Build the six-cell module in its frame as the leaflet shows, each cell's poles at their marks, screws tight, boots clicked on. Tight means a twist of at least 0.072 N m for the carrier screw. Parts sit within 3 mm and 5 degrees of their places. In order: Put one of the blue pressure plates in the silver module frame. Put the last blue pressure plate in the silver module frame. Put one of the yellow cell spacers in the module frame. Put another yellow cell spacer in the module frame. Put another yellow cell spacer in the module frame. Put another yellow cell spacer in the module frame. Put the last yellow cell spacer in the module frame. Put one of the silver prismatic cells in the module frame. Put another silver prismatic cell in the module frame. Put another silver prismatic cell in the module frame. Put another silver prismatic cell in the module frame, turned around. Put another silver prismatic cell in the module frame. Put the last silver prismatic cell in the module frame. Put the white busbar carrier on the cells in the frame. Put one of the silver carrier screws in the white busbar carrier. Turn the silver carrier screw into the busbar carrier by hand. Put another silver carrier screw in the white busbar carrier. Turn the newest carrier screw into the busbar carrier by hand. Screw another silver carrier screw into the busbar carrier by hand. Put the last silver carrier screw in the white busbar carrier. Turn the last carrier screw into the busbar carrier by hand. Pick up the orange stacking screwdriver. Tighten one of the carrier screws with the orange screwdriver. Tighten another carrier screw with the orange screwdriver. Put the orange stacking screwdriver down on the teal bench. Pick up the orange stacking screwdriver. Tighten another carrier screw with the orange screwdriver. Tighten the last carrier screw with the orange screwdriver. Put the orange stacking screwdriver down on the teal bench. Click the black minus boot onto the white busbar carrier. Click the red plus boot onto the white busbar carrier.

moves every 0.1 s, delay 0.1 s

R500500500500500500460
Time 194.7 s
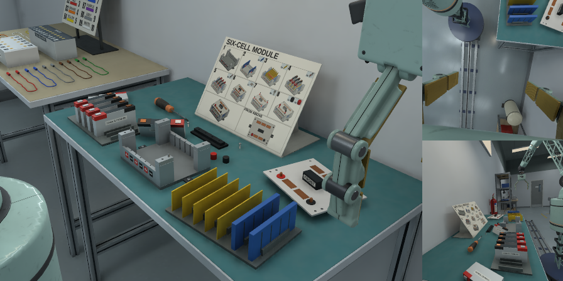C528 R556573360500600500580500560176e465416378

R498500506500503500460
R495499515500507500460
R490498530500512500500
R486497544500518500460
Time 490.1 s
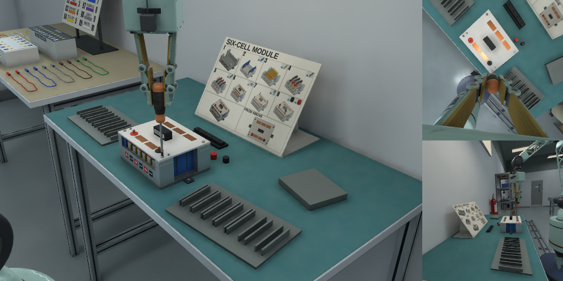C528 R470599502501600499599499486030e411459416

R500499500
R500497501
R500495500
R500493501501499500500
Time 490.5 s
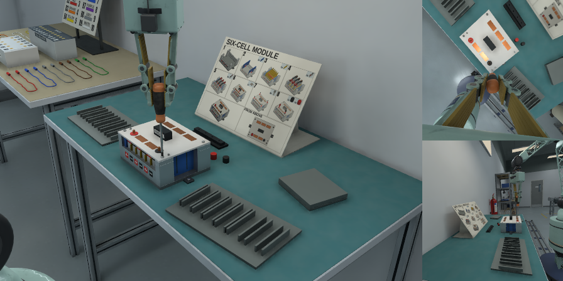C528 R470599502501600499599499486030e412459416

R503489503501494501500
R506488506500487500500
R511495510500475500500
R515499514500466500500
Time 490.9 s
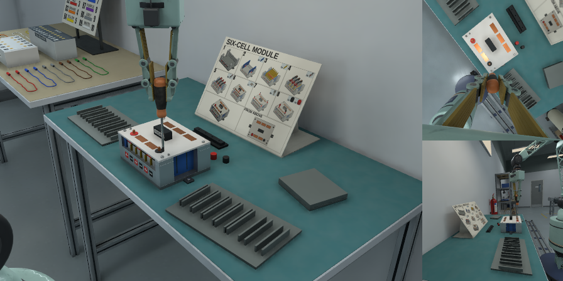C528 R472596504500600500600500500030e412459417

R518501517500461500500
R518500518500459500500
R518500517500459499500
R518500517501459499500
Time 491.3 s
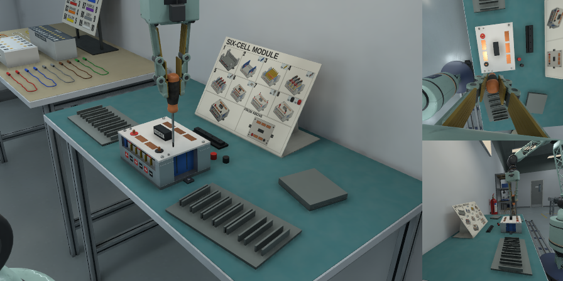C528 R479596511499600499583501555030e419461425

R518501517501459499500
R518500517501459499500
R517500516501461499500
R516500515501464500500
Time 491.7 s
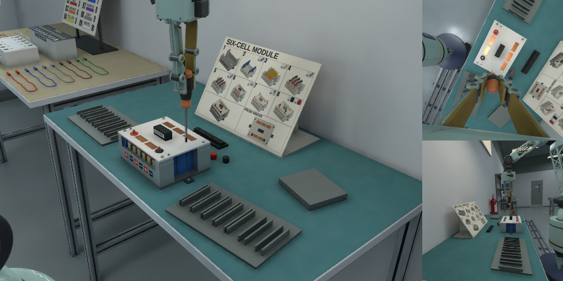C528 R487596518500600499537501593030e424464432

R513502512501472500500
R509502508501481499500
R504501504501490499500
hold
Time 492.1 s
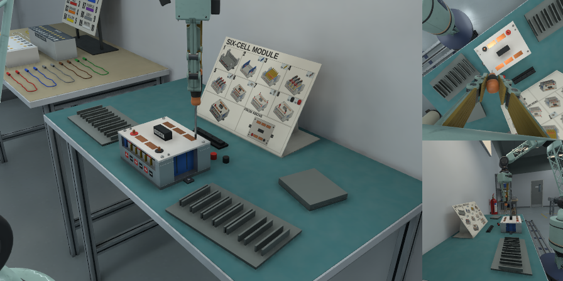C528 R491596522499600500501500600030e427465435

R500500500
hold
R501499500
R505500501
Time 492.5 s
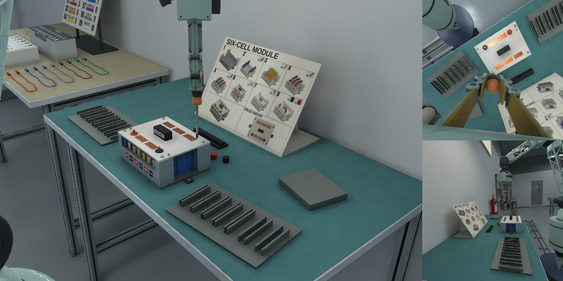C528 R491596523500600500499500600030e427465435

R509501502
R510502503
R507502502500500499500
R504502501
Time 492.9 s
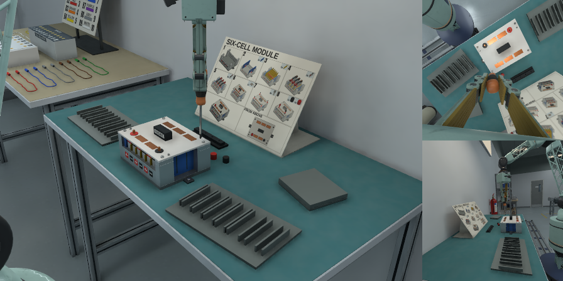C528 R495597523499600500500500600030e430466437

R501503501
R500503500
R500503500
R500503500
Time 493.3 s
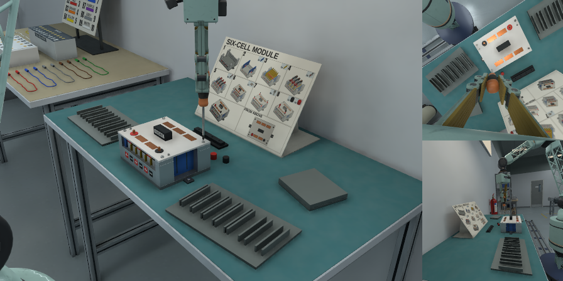C528 R495598524501600500499500600030e430466437

R500504500
R500503499
R500503500
hold
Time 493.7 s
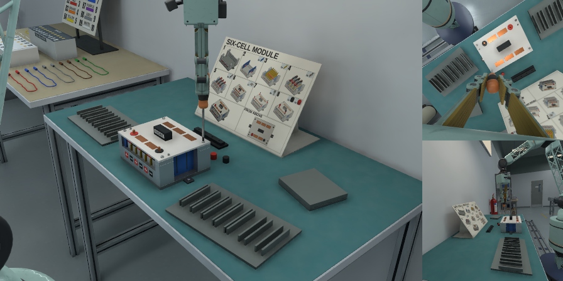C528 R495599523500600500499500600030e430467438

hold
R500503500500505500500
R500503500501512500500
R500503501501522500500
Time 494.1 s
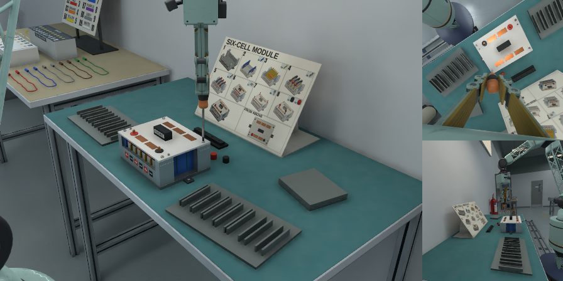C528 R495599524500600500505500600030e430467438

R501503501500529500500
R501503501500532500500
R501503500501533500500
R501503500501534500500
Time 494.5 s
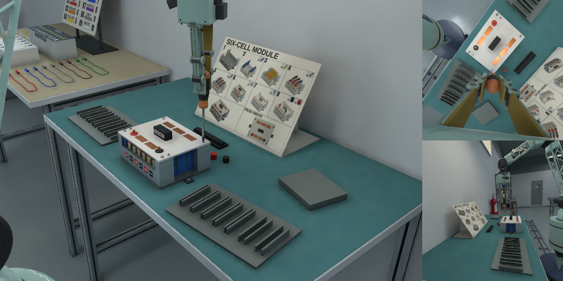C528 R496599524500600499545500589030e430467438

R501503501501534500500
R501503501500533500500
R501502500501533500500
R501502500501533500500
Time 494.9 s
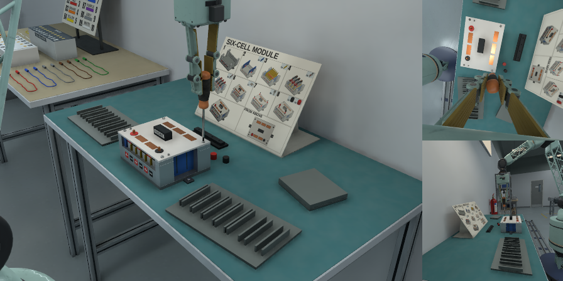C528 R496599524500600500582500558030e431467438

R501502500500533500500
R501502500500533500500
R501502499501534500500
R501502499501534500500
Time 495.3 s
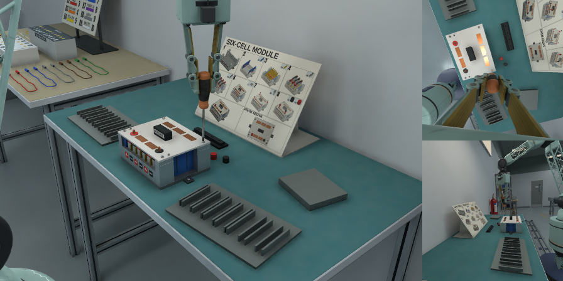C528 R496599524500600500599500514030e431467438

R500502499500532500500
R501502500500521500500
hold
R500502500
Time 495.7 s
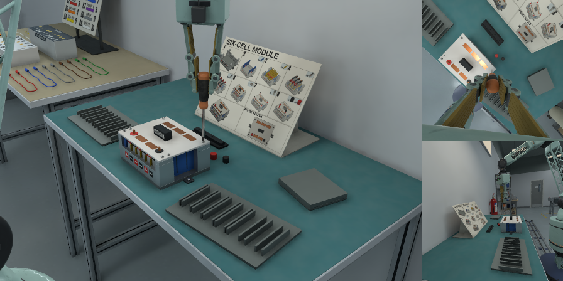C528 R497599523500600500598500478030e431467438

hold
R500502500500502500500
R500502500500507500500
R501502500500513500500
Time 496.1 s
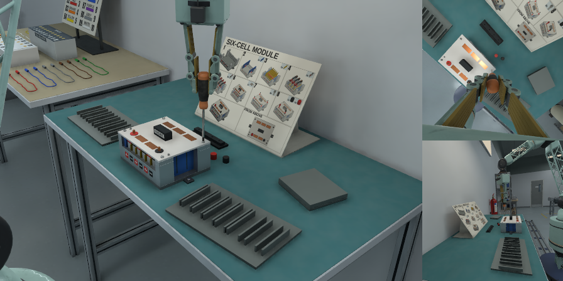C528 R497599523500600500597500477030e431467438

R500502499500522500500
R501502499501530500500
R500502499501535500500
R500502499500534500500
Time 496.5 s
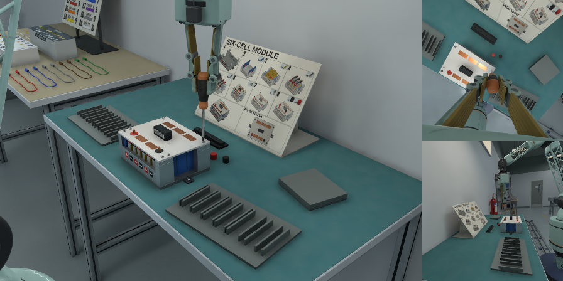C528 R497599523500600500585500447030e431467438

R500502500500526500500
R500502499501518500500
R501502500501514500500
R501502500500514500500
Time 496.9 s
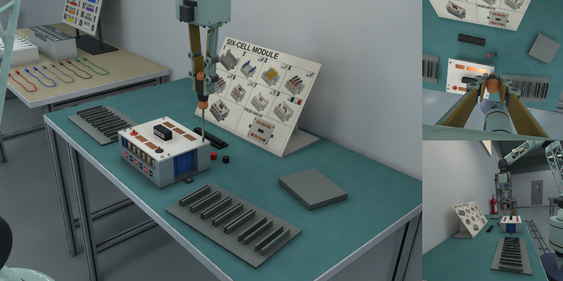C528 R497599523501600500564500423030e430467437

R501502500500514500500
R500502499501515500500
R500502499501523500500
R500502500500530500500
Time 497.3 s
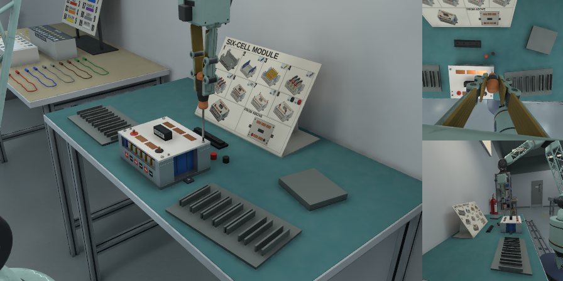C528 R497599523500600500549500413030e430467437

R500502500500526500500
R500500500501490500500
hold
hold
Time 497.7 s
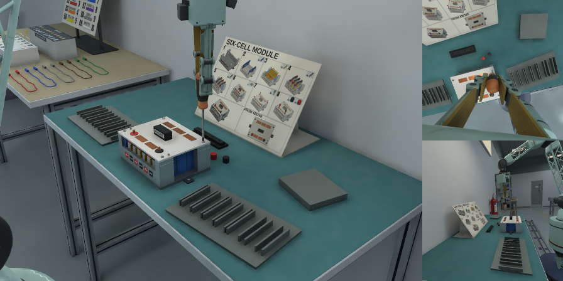C528 R497599523500600500541500409030e430467437

hold
hold
R500502500500502500500
R500503500500505500500
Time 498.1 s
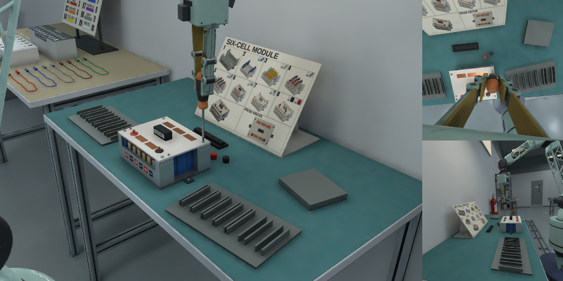C528 R497599523500600500542500409030e431467437

R500503500500508500500
R500503500500510500500
R500503500500508500500
R500503500500505500500
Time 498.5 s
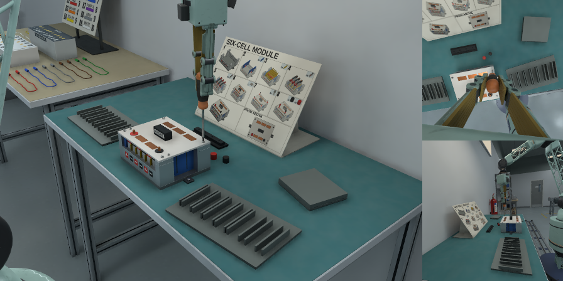C528 R497599523500600500531500405030e431467438

R500503499500504499500
R500503499500504499500
R500503500500505500500
R500500500500500500500
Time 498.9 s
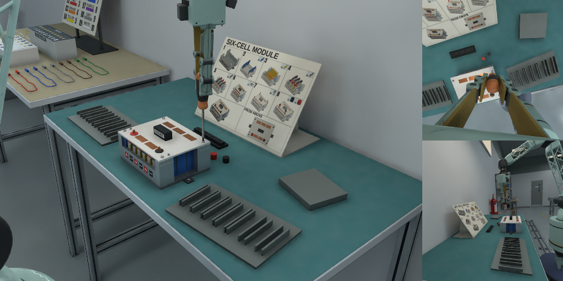C528 R496599522500600500527500404030e430467437

hold
R500500500
hold
hold
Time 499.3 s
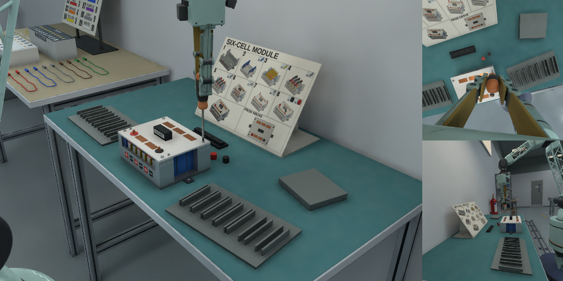C528 R496599522500600500527500404030e430467437

R500499500
R500497499
R500495500
R500493501500499500500
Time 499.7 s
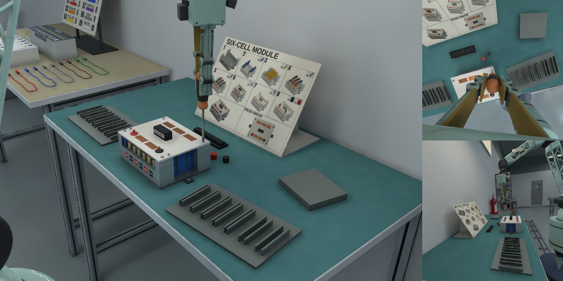C528 R496599522500600500527500404030e430467437

R498489509500495500500
R495489518500488501500
R492493534499478502500
R490497548498470502500
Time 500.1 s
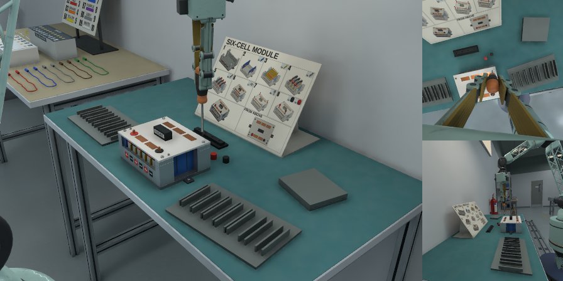C528 R495595528500600500539500408030e431468441

R488501556498466502500
R487501556499465503500
R487502556499464503500
R487502556499464502500
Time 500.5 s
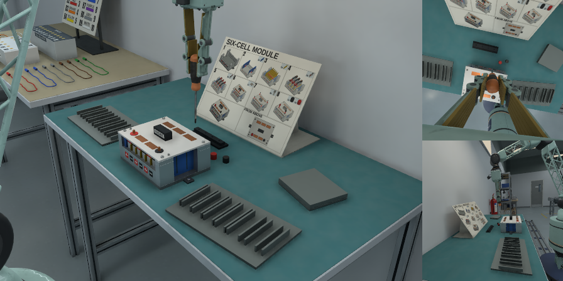C528 R490594550497600495578499438030e435477460

R487502556499464502500
R487502555499464501500
R488502556499464501500
R487502556499465500500
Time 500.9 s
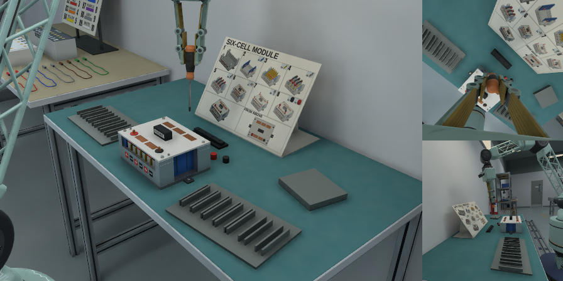C528 R485595573499599489599500486030e436489480

R488502556498465500500
R488503556498464499500
R488506555499465499500
R489510550500468498500
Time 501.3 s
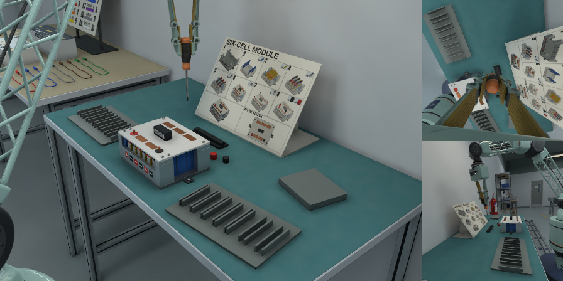C528 R480595597505599486593501538030e434504501

R492522536500477498500
R495534521500486499500
R499544509501493500500
R500547503502498500500
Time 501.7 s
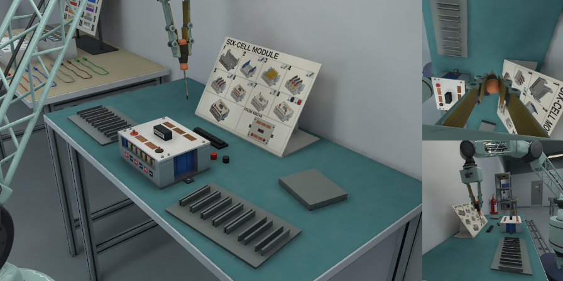C528 R477605610510598486578501563030e432513510

R501539500
R500527500
R500515499
R500510499
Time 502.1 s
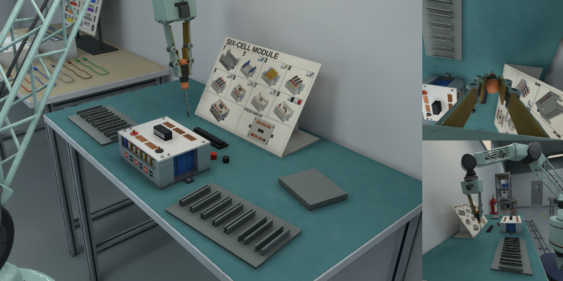C528 R477620610510599487577500563030e433514511

R501506500
R500506500
R500505500
R500504500
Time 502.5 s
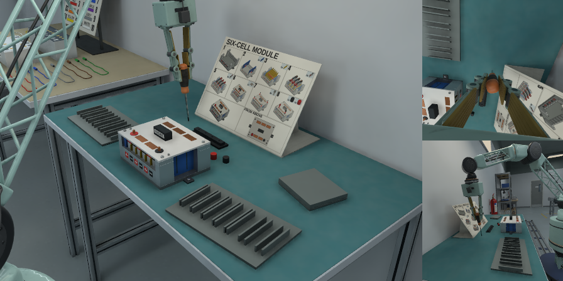C528 R477623610510599488577500563030e433514511

R498504503
R495505506501500501500
R492506509502500502500
R490507511
